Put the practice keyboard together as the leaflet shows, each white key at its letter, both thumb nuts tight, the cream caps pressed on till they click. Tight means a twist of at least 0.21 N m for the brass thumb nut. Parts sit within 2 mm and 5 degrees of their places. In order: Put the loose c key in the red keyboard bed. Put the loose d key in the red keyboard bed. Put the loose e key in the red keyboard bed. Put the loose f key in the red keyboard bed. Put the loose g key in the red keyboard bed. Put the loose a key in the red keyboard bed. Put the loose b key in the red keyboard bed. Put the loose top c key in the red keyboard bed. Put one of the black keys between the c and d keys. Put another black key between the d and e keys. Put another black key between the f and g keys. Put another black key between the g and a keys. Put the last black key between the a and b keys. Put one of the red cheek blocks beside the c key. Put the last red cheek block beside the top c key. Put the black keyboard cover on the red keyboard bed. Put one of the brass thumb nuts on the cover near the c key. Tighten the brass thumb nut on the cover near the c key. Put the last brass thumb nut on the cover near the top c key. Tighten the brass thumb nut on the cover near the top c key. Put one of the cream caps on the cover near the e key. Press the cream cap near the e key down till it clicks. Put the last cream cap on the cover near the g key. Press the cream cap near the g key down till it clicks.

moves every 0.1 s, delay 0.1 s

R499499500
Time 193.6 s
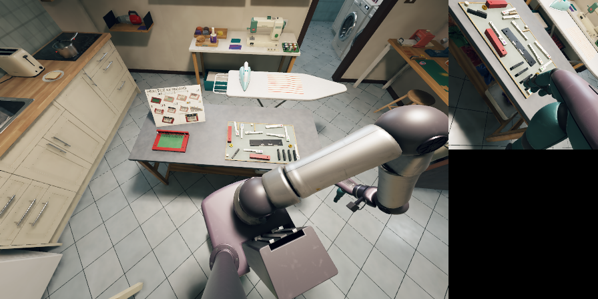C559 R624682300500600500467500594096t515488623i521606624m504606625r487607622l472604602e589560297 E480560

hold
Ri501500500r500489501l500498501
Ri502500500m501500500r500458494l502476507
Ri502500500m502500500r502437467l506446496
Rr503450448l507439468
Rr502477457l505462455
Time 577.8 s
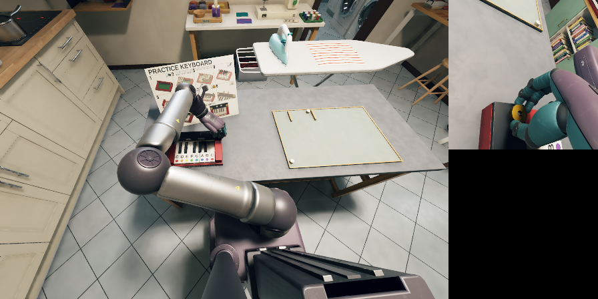C559 R490646359499600500589500454019t516530624i523565625m506563624r490543556l478542551e457573282 E496560

R501501501499533500500
R501501501499519500500
hold
Rt504517495
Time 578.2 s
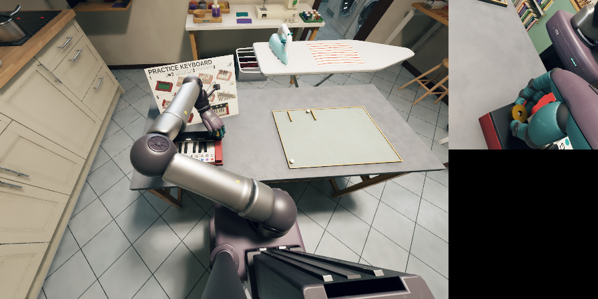C559 R490646359500600499567499425019t516530624i523565625m506563624r490543556l478542551e459576293 E496560

hold
hold
R501501499500499500500t502510497i500494498m500496499
R501501499500495500500t500502500i500499500m500499500
R502501499500476501500t500498500i500502500m500502500
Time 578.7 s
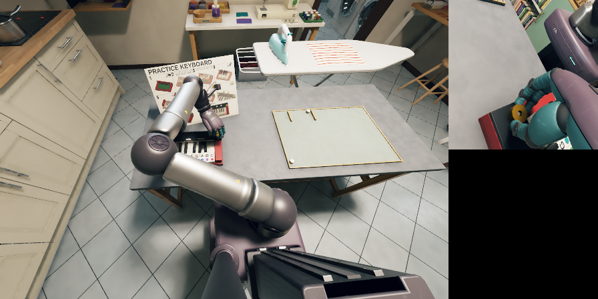C560 R490646359500600499567499426020t515530624i523566625m506563624r490543556l478542551e459576293 E496560

R502501499501455501500t500496500i499504500m500504500e495490461
R501500499501438501500t500492500i500508500m500508500r500499501l500499501
R501499499501432500500t500490500i500508500m500510500r500497503l500499504
R501498499501429500500t500493500i501504500m501507500r500498506l500499503
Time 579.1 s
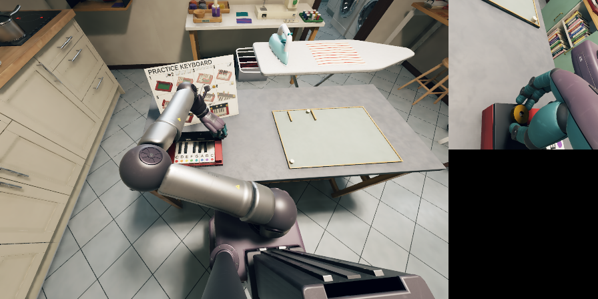C560 R490647359499600499594501465032t515524624i523572625m506569625r490542557l478541552e458573284 E496560

R501499499501429500500t500497500m501503501l501499505
R500499499501429500500r500500503l501499504
R500499499501429500500r500500502l501499504
R500499499501429500500r500500502
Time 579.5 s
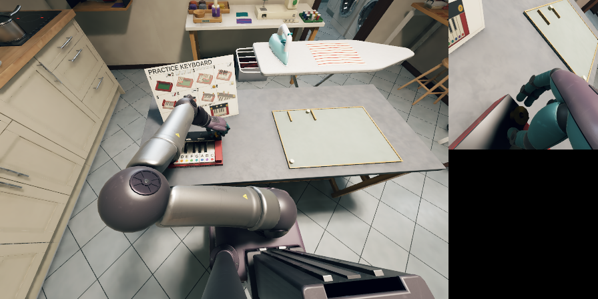C559 R490646360499600498586502552040t515519624i524574625m507574626r490540563l479539558e467557263 E496560

R500500499501429501500r500500502
R500501499501433501500r500500502
R500501499501437501500r500500502
R499499499502448501500
